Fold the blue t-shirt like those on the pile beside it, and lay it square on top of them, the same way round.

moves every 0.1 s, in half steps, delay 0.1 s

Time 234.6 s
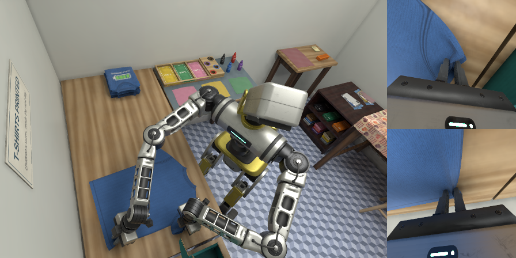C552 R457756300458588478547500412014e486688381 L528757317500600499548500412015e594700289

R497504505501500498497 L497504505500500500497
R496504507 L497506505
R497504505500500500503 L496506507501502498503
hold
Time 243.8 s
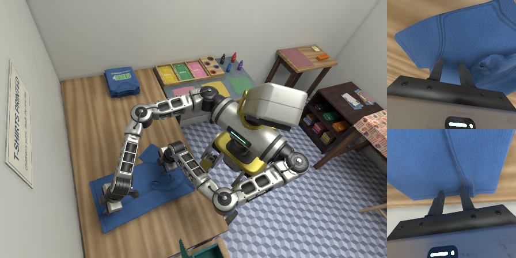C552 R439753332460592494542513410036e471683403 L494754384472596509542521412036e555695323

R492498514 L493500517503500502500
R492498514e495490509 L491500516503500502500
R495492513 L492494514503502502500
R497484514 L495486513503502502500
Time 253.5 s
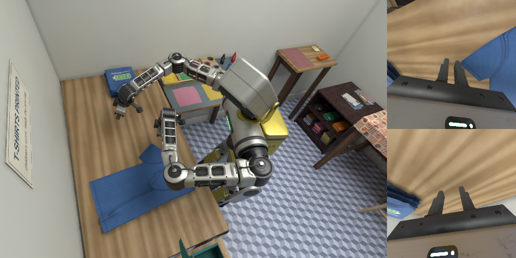C552 R433738448470594513489510401037e503673489 L488739424484596523496522403014e510688340

R509496496498490495500 L449492440494484506500
R509496496497490494504 L449494440494484506500
R509498496496490495500 L448496441494486506505
R509498496497490496500 L448496446494486506500
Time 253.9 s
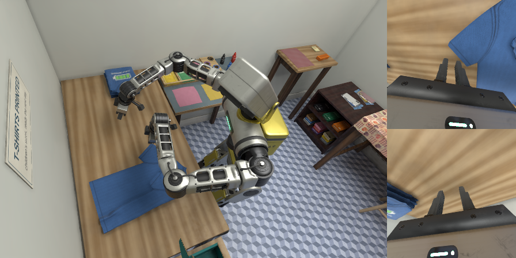C552 R435736447473596509497508400040e504673490 L477738410477596517506518402018e511685332

R512500495498490495497 L449496449494486506500
R515502494499490493500 L447496448493486505500
R517502491499488493500 L449498447493486505504
R520504488499488493500 L453500449494488506500
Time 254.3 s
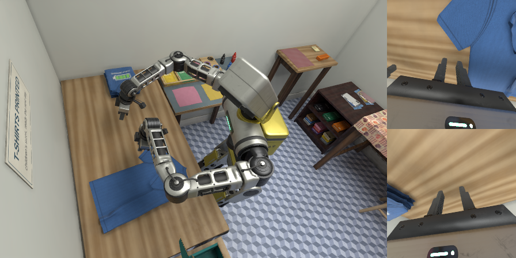C552 R437736446475597506504507400038e504673491 L467737400473596511514515402023e511683328

R524504486499488493500 L455500452494488506500
R530506480499488493500 L455502452494488506500
R533506477499488493500 L455506452494488506503
R536506472499486493500 L455506452493490505500
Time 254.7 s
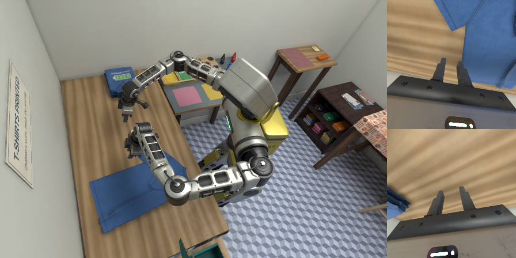C552 R442737443480598503513506401038e504673492 L457737389468595504523511403027e512682325

R538506469499486493504 L456506455493490505500
R543506464500488491500 L457506458493490505500
R546506462500488491497 L457508458493490505503
R548508458500486491500 L456508460494490506500
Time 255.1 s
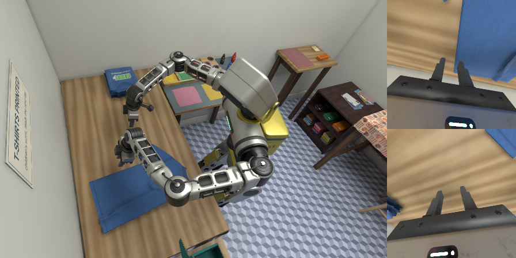C552 R452738436486599501524505403042e504673491 L446738378465593495532507405030e512682325

R549510456500486491500 L458510461494490506500
R550512455500486491500 L461514460493490505500
R553514454499486493500 L460514462493490505500
R555516450499486493500 L460514464493490505500
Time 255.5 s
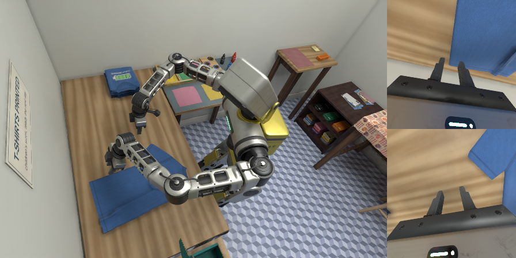C552 R462740427492600501535503406039e503674488 L437741369462592488538504408033e511682327

R554516448500486491504 L463514463493490505503
R556516449500488491500 L464518466494490506500
R555514455499488493497 L466518470494492506500
R535508474500492496500 L479510484495496504500
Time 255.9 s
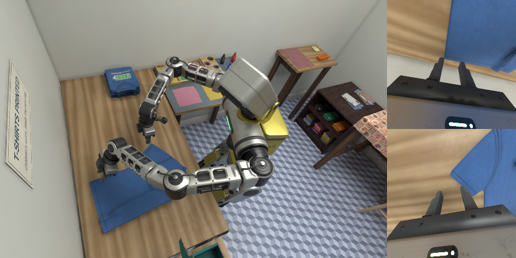C552 R474744416498600500544501410043e500676483 L429744361460589480545501411036e510684332

R512502491 L494502494
R501500498
hold
hold
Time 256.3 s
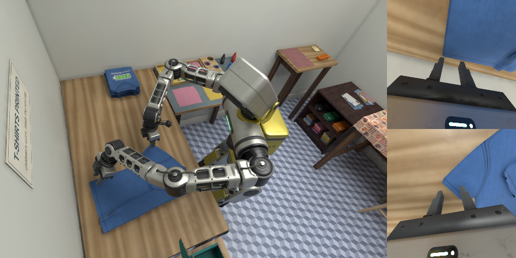C552 R479745413500600501547501412040e499677481 L426745359459588478547500412036e510685334

hold
R499514497500500500496e498500495 L497512501500500500497
R500526496 L494524503500500500507
R500528496 L494528503
R502526497 L495524504
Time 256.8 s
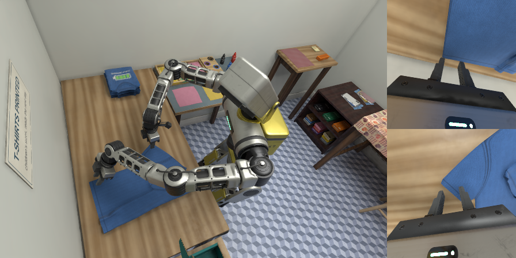C552 R479748412500600500547501412036e499678480 L426748359459588478547500412033e510686336

R502524497 L496520503
R499522497 L496520503
R499520497 L495518502
R502518497 L497516501
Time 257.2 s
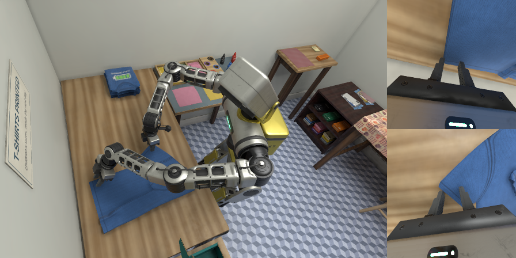C552 R479753411500600501547501412036e499680478 L425753359459588478547500412033e510689340

R502514497 L497512501
R499512497 L497510501
R498510499 L497510501
R500508500 L499508502
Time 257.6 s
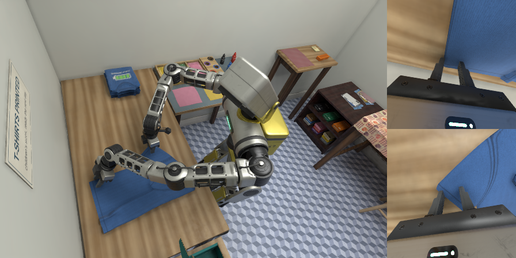C552 R479756411500600500547501412036e499682477 L424756359459588478547500412033e511690343

L499506502
R501504498
hold
R500504500
